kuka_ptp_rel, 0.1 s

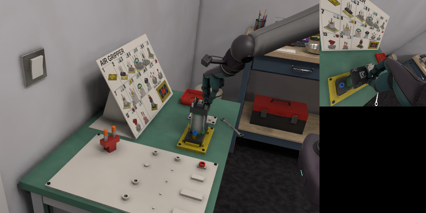R joints -13 4 -11 118 -43 42 80, 469 -60 151, 0 1 -100, 65 -76 0, 0, tips 16 39 124, 24 54 126, 6 53 125, -10 43 56, -22 42 51. Torso joints 634. Base. Camera 344 881 588, 27 -85 -46, -94 -33 6

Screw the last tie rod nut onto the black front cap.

PTP_REL {A1 -0.94, A2 3.07, A3 -0.27, A4 -3.66, A5 2.51, A6 6.99, A7 7.76}
